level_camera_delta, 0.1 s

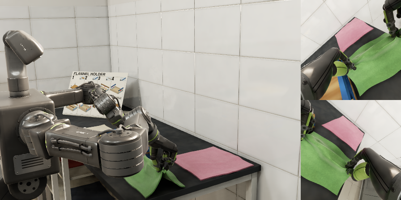R 22 470 1076, -5 100 5, 84 1 55, 2, tips 16 37 123, 25 50 126, 6 58 123, -10 43 56, -22 42 51. L -70 470 1230, 1 100 -7, -92 -2 -39, 0, tips 12 -55 120, 22 -43 123, 6 -71 124, -10 -43 56, -22 -42 51. Base. Camera 549, -1 21 98, 100 3 0

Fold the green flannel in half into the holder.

R500498500500500500499t504533483i492479490m499490495r500499500l500500500 L500497500500500500500t508476485i495513493m500513496r500500500l500500500
